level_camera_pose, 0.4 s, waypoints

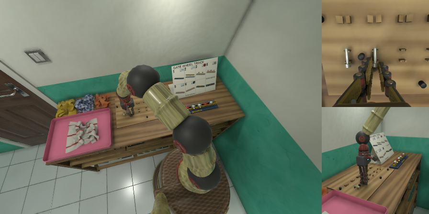R -240 895 482, 0 100 -1, 96 0 27, 13. Base. Camera 931, 0 85 52, 100 0 0
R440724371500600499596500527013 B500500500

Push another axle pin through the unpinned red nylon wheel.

R440723371500600500596500527010
